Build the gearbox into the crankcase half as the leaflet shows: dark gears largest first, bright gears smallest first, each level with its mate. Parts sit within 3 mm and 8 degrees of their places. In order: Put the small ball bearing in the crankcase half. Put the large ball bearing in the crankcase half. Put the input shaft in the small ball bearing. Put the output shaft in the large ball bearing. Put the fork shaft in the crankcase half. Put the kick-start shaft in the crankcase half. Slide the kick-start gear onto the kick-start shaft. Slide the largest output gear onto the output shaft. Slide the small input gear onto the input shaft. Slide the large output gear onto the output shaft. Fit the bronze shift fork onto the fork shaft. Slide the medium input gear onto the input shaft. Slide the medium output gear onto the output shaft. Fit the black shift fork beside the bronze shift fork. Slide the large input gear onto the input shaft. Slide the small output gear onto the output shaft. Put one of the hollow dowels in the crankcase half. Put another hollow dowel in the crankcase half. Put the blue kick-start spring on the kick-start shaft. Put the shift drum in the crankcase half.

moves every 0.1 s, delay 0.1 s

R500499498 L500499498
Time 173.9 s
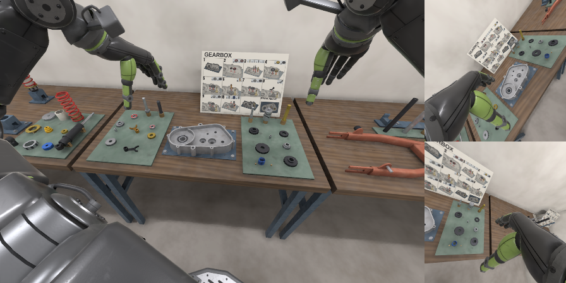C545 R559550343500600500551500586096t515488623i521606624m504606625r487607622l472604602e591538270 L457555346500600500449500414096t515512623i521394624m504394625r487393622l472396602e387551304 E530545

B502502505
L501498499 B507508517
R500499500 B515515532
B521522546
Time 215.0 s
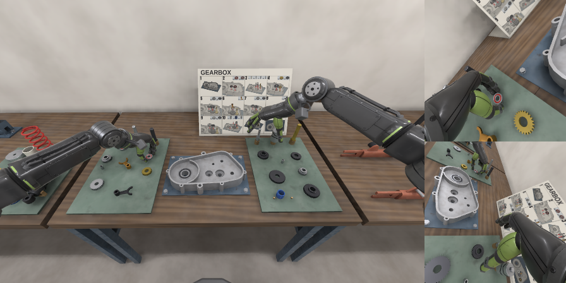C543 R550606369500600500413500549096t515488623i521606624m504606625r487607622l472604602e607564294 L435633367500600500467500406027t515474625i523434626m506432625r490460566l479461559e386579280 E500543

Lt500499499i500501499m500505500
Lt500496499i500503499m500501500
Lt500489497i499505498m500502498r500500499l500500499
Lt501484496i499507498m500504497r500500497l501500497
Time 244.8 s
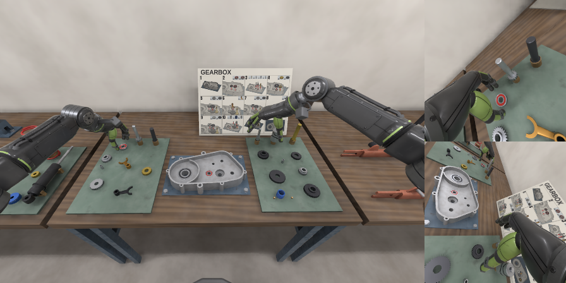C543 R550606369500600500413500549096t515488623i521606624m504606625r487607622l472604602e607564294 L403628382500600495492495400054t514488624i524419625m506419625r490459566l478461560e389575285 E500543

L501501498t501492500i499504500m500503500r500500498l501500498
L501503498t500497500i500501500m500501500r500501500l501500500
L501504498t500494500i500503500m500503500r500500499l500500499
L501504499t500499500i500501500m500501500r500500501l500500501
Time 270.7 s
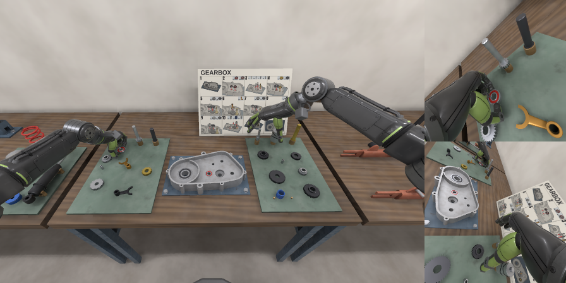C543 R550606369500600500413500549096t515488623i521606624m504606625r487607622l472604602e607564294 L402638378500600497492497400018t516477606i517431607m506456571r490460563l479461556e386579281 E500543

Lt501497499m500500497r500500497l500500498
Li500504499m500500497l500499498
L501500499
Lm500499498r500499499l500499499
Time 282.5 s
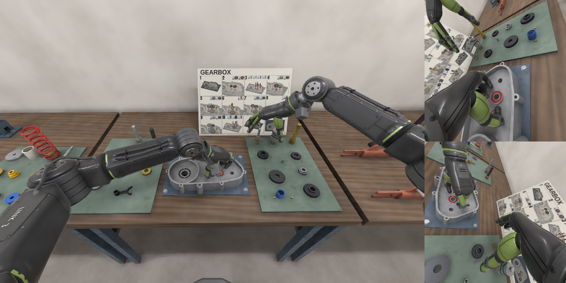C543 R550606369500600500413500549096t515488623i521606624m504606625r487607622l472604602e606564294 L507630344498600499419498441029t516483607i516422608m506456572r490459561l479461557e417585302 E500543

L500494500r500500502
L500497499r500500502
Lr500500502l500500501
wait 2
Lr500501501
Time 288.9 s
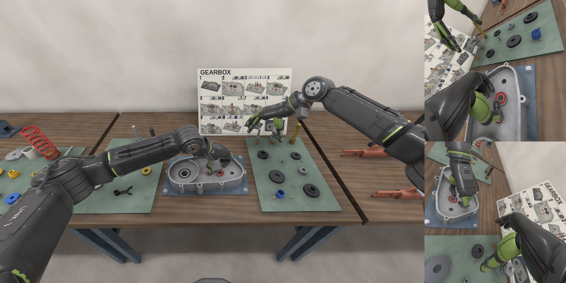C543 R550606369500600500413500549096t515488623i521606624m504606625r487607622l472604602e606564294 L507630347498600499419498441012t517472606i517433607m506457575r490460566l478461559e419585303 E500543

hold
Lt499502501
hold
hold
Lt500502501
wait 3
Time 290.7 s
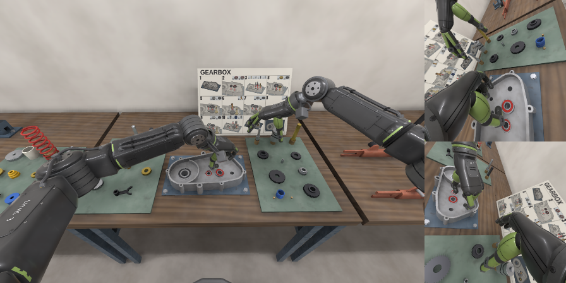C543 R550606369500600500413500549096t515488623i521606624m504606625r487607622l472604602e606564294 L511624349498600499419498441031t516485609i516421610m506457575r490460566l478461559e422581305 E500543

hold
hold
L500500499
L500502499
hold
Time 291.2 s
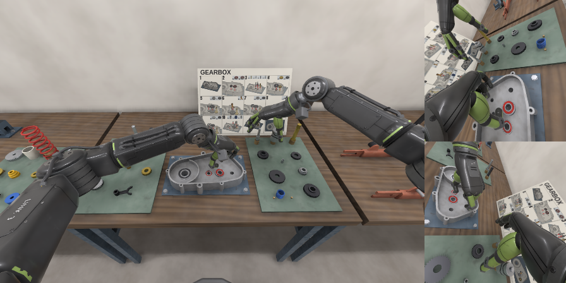C543 R550606369500600500413500549096t515488623i521606624m504606625r487607622l472604602e606564294 L512624350499600499419498441034t515487609i516420610m506457575r490460566l478461559e423580306 E500543

hold
hold
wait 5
L496493497
L492487495
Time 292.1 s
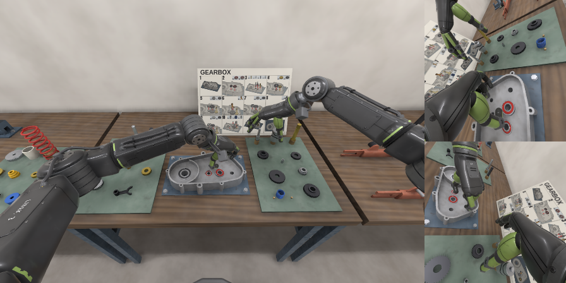C543 R550606369500600500413500549096t515488623i521606624m504606625r487607622l472604602e606564294 L511624349498600499419498441034t515487609i516420610m506457575r490460566l478461559e423581305 E500543

L492487495
L494491496
L497494498
L498497499
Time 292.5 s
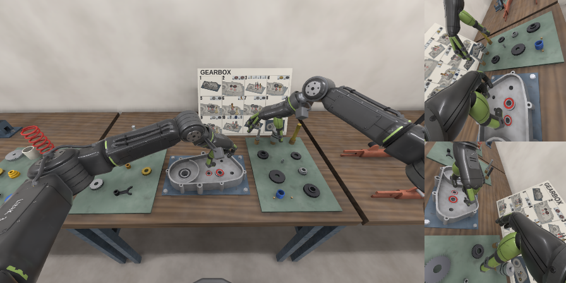C543 R550606369500600500413500549096t515488623i521606624m504606625r487607622l472604602e606564294 L509620348499600499419498441034t515487609i516420610m506457575r490460566l478461559e420579305 E500543

hold
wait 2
Lt501502504i500497505m500500504
Lt503508510i502489512m499495522
Lt500516513i503481513m499471543
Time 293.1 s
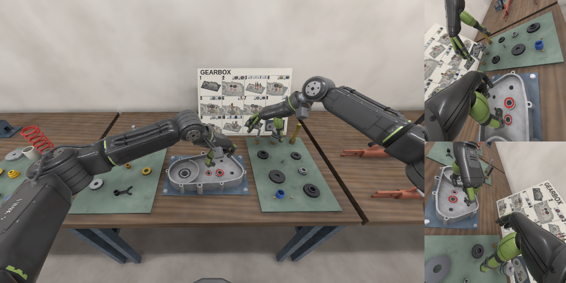C543 R550606369500600500413500549096t515488623i521606624m504606625r487607622l472604602e606564294 L509619348499600499419498441037t516488612i515417614m506457578r490460566l478461559e420578305 E500543

Lt499521509i507481507m500446543
Lt499516503i506491502m501449524
Lt500507500i505497501m502465506
Lt500503499i502498500m501485500
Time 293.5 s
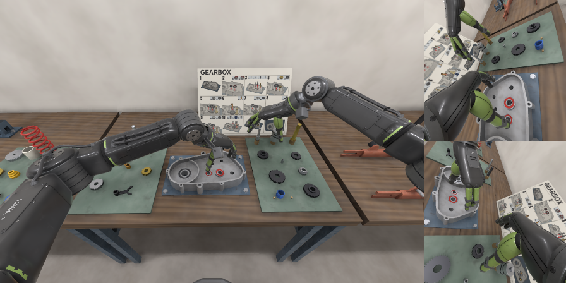C543 R550606369500600500413500549096t515488623i521606624m504606625r487607622l472604602e606564294 L509619348499600499419498441096t516510623i522396624m506404625r490460566l478461559e420579305 E500543

hold
hold
L501499500t500494501i500505501m500503500
L503500500t500482502i500512501m500512500
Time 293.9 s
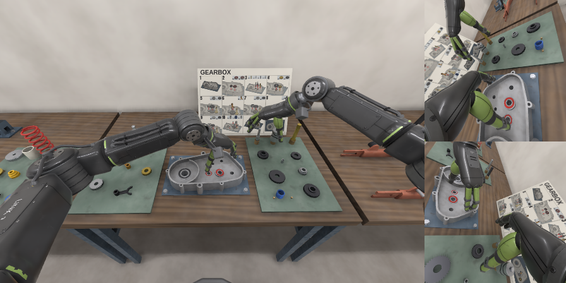C543 R550606369500600500413500549096t515488623i521606624m504606625r487607622l472604602e606564294 L509619348499600499419498441096t515512623i524395624m506394625r490460566l478461559e420579305 E500543

L502501499i500513501
L500502499t499487500i500511500m500512500
L499503499t499488500i500511500m500512500
L499504499t500486500i500510500m500512500
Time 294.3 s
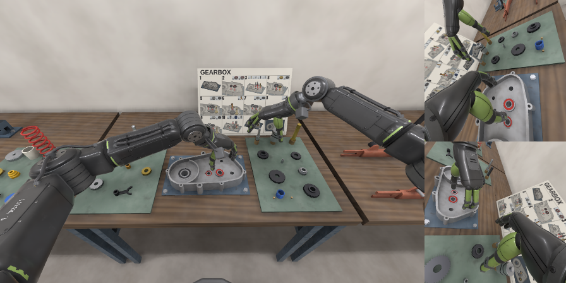C543 R550606369500600500413500549096t515488623i521606624m504606625r487607622l472604602e606564294 L510620348499600499419498441069t515493624i524411626m506409625r490460566l478461559e420579305 E500543

L499506498t500486500i500511500m500512500
L499507498t500490500i500511500m500512500
L499507499t500498500i500511500m500512500
L498506499t500498500i500506500m500505500
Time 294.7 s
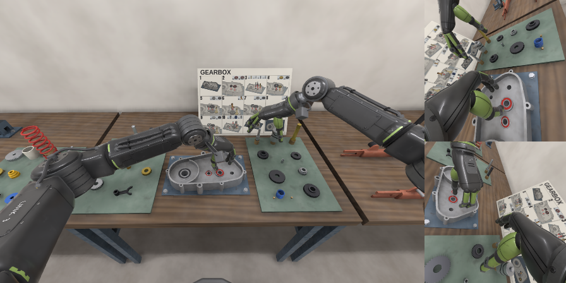C543 R550606369500600500413500549096t515488623i521606624m504606625r487607622l472604602e606564294 L510624348499600499419498441038t515478625i524425626m506425626r490460566l478461559e420581305 E500543

L499504499t500500499i500501500
L499502499t500494499i500503499m500502499r500500498l501499499
L499501499t500498500i500502500m500503500r500500499l501500500
L498500500t500498500i500503500m500502500
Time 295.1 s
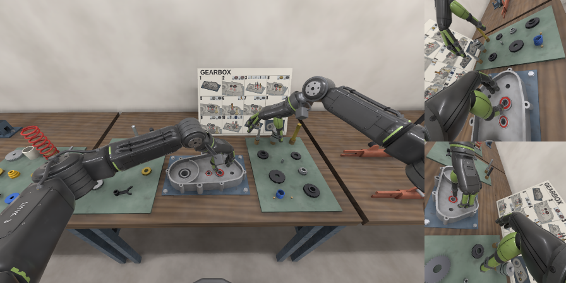C543 R550606369500600500413500549096t515488623i521606624m504606625r487607622l472604602e606564294 L509626348499600499419498441031t515475624i524430625m506429625r490460565l479461559e420582304 E500543

Lt501495499i500504499m500503499r500500498l500500498
L498500500t500501501i500499500m500501500r500500501l500500501
L498500500t500503501i500498500m500499500l500500501
L498500499t499505501m500499501
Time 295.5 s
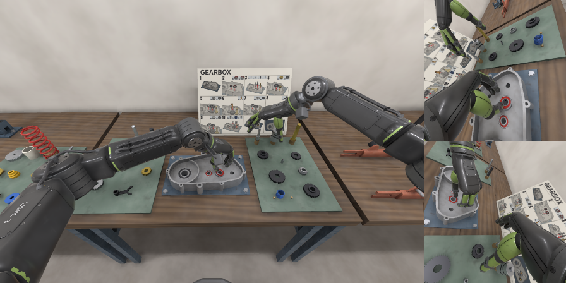C543 R550606369500600500413500549096t515488623i521606624m504606625r487607622l472604602e606564294 L509626348499600499419498441026t516472624i524432625m506432625r490460565l479461559e420582304 E500543

L497500499
Lt499505501
Lt499505501
L498501500
Lt498505500
hold
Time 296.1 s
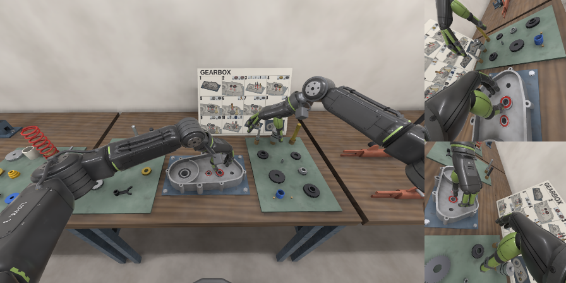C543 R550606369500600500413500549096t515488623i521606624m504606625r487607622l472604602e606564294 L509625348499600499419498441030t516475624i524431625m506431626r490460566l479461560e420582304 E500543

L498501499t498505500
hold
Lt498504501
Lt498503501
hold
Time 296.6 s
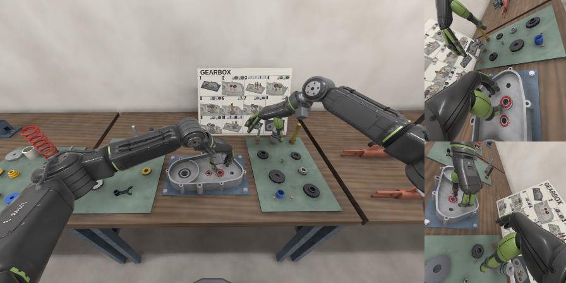C543 R550606369500600500413500549096t515488623i521606624m504606625r487607622l472604602e606564294 L509626348499600499419498441032t515477624i524431625m506431626r490460566l479461560e420582304 E500543

hold
L498498499t498502500
L497494499t499496500i500504500m500504500
L491493495t501494500
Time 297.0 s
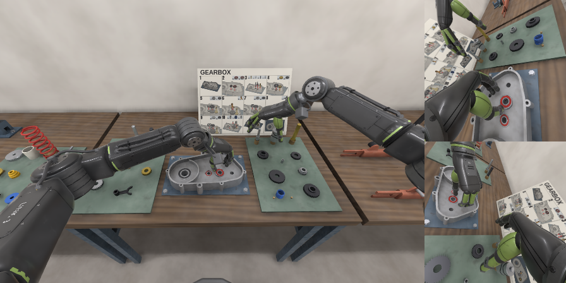C543 R550606370500600500413500549096t515488623i521606624m504606625r487607622l472604602e606564294 L508625348498600499419498441033t514478625i524431625m506431626r490460566l479461560e420582304 E500543

L483495490t501496499i500501500m500502499
L479497488t501493498i500502499m500504498r500500498l500500499
L480498489t501497500i500501500m500502500r500500499l500500499
L488501493t501494499i500503500m500503500r500500498l500500499
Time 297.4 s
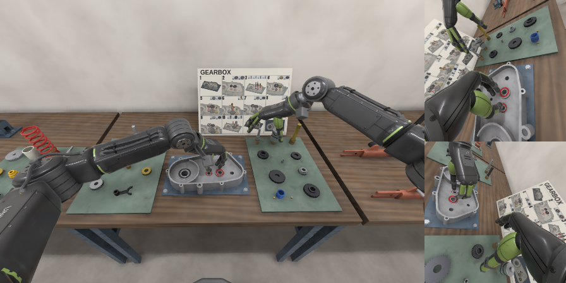C543 R549606369500600500413500549096t515488623i521606624m504606625r487607622l472604602e606564294 L501623345499600499419498441020t515470624i524434625m506436624r490460565l479461559e413581302 E500543

L496503497m500502500r500500497l500500497
L500504499t500502500i500500501m500498500r500500501l500500501
L500503500t499504501i500499500
L500502499i500499500
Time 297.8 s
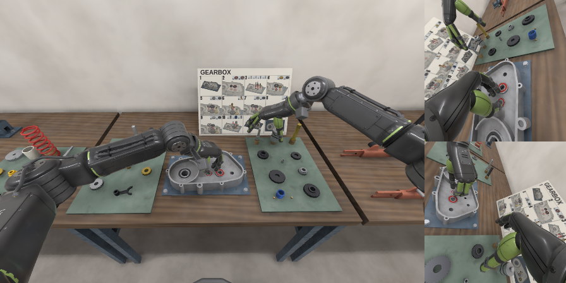C543 R550606369500600500413500549096t515488623i521606624m504606625r487607622l472604602e606564294 L500625344499600499419498441018t515468623i524436626m506436625r490460564l479461558e411582300 E500543

L499502499
hold
L498502499
hold
L497502499
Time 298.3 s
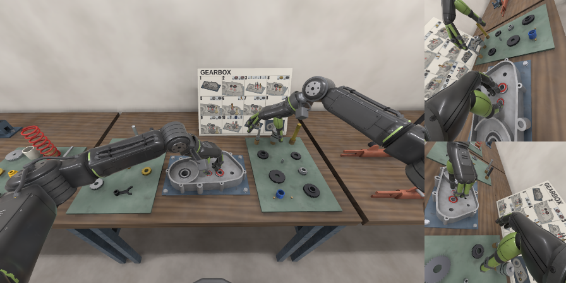C543 R550606370500600500413500549096t515488623i521606624m504606625r487607622l472604602e606564294 L500625344499600499419499441021t515471624i524436625m506435625r490460566l479461560e411582300 E500543

L497502500
L497502501i500499500
L496502500i500499501
L496502500
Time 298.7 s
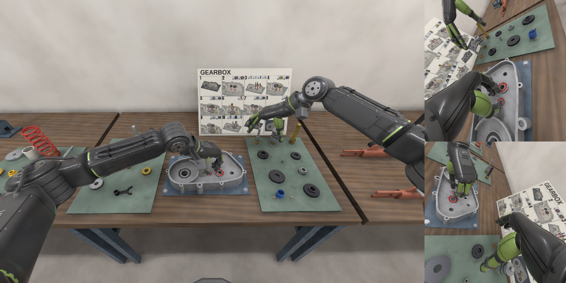C543 R550606370500600500413500549096t515488623i521606624m504606625r487607622l472604602e606564294 L499625344499600499419499442021t515471624i524436625m506435625r490460566l479461560e410582300 E500543

Li500499501
hold
L497503499
hold
Li500499500
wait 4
L497503500
hold
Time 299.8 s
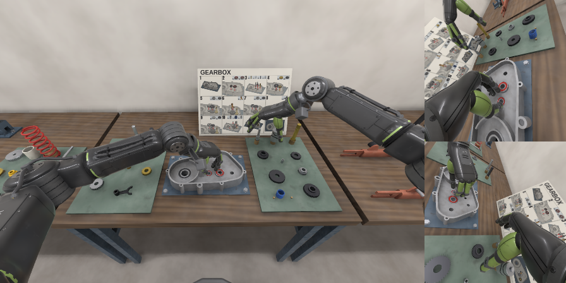C543 R550606370500600500413500549096t515488623i521606624m504606625r487607622l472604602e606564294 L499625344500600499419499442022t515471624i524435626m506435625r490460566l479461560e410582300 E500543

L496502499i499500500
Li499501500
L496502498
hold
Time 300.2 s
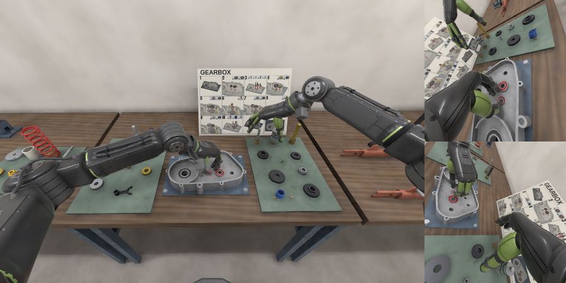C543 R550606370500600500413500549096t515488623i521606624m504606625r487607622l472604602e606564294 L498625344500600499419499442022t515471624i524433626m506435625r490460566l479461560e410582299 E500543

L497502497i500503499
L497502496
L498502496i500504499
L498502496
